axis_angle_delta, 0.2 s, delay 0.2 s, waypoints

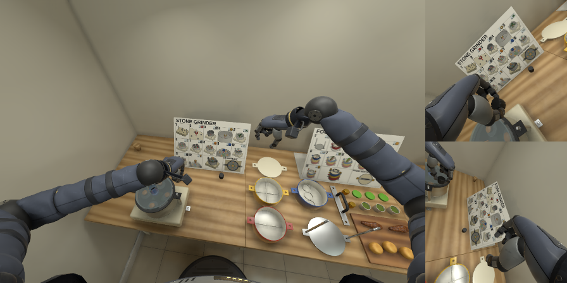R 531 -199 376, 0 0 -100, 70 71 0, 27, tips 14 18 124, 15 75 126, 6 44 74, -10 40 66, -22 39 60. L 456 136 242, 0 0 -100, -97 26 0, 11, tips 15 -28 124, 16 -64 125, 7 -45 63, -10 -42 56, -22 -42 51. Base. Head 0 49. Camera 128 0 832, 66 0 -75, 0 -100 0

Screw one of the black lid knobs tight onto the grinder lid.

right position: -0.1 0.0 0.0; rotation: 0.04 0.26 0.96 0.4; gripper: 2.7; thumb: -0.1 -0.1 0.0; index: 0.0 0.0 0.0; middle: 0.0 0.0 0.0; ring: 0.0 0.0 0.0; little: 0.0 0.0 -0.1
left position: -0.3 4.2 0.5; rotation: 0.04 0.12 -0.99 1.5; gripper: 0.0; thumb: 0.2 -1.3 -0.3; index: 0.2 1.3 -0.4; middle: 0.0 0.0 0.0; ring: 0.0 0.1 0.1; little: 0.0 0.0 0.0
base: 0.0 0.0 0.0
head: -0.1 -0.1
